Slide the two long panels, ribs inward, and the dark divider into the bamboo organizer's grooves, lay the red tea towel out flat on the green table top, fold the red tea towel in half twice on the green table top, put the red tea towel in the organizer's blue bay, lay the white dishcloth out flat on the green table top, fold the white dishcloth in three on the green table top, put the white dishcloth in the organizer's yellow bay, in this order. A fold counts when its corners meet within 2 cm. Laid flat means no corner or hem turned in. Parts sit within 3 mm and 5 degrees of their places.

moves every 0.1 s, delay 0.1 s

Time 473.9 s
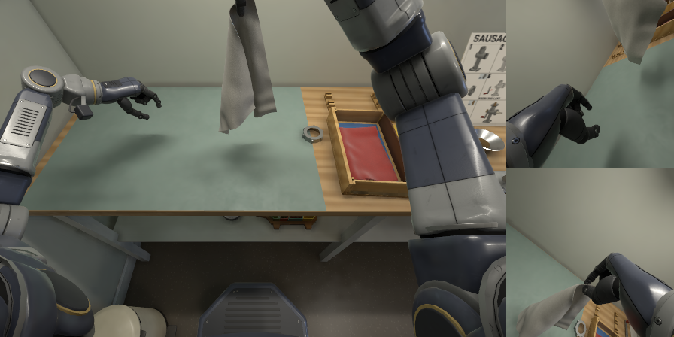C555 R492533365497597523490476597000t515539624i517553625m507545563r489543556l478542551e555539315 L420604377529593524429538440021t514478624i515428625m506457574r490460566l478461560e385582277 E500555

hold
hold
hold
hold
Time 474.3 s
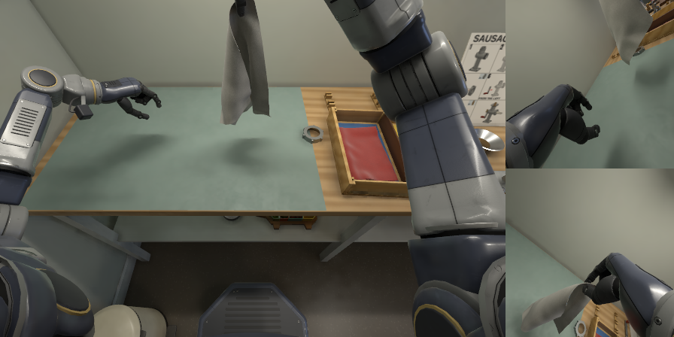C555 R492533365497597523490476597000t515539624i517553625m507545563r489543556l478542551e555539315 L420603377529593524429538440021t514478624i515428625m506457574r490460566l478461560e385582277 E500555

hold
hold
hold
hold
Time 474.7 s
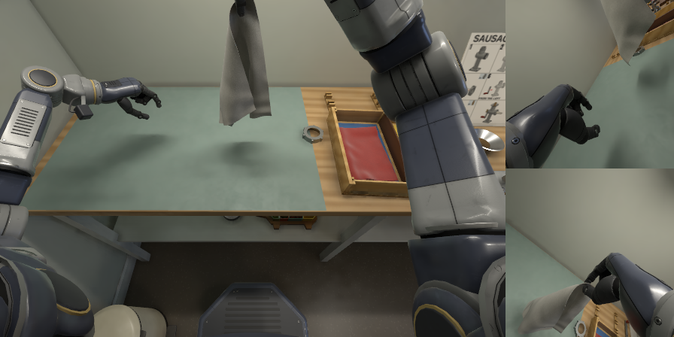C555 R492533366497597523490476597000t515539624i517553625m507545563r489543556l478542551e555539315 L420603377529593524429538440021t514478624i515428625m506457574r490460566l478461560e385582277 E500555

hold
hold
hold
hold
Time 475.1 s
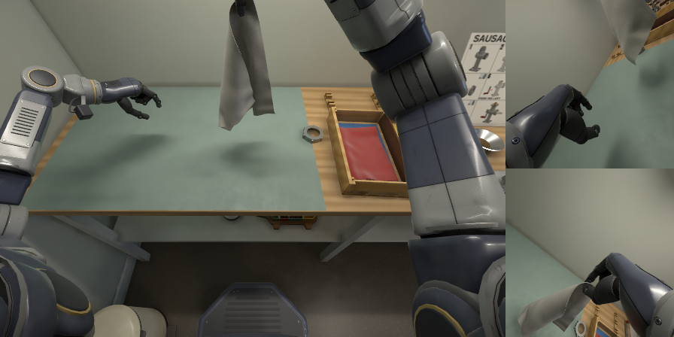C555 R492533366497597523490476597000t515539624i517553625m507545563r489543556l478542551e555539315 L420603377529593524429538440021t514478624i515428625m506457574r490460566l478461560e385582277 E500555

hold
hold
hold
hold
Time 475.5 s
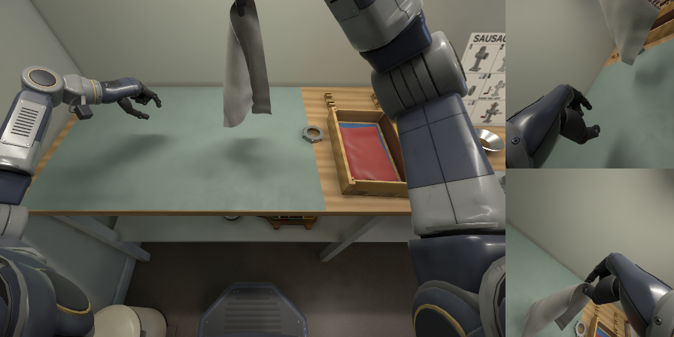C555 R492533366497597523490476597000t515539624i517553625m507545563r489543556l478542551e555539315 L420603377529593524429538440021t514478624i515428625m506457574r490460566l478461560e385582277 E500555

hold
hold
hold
hold
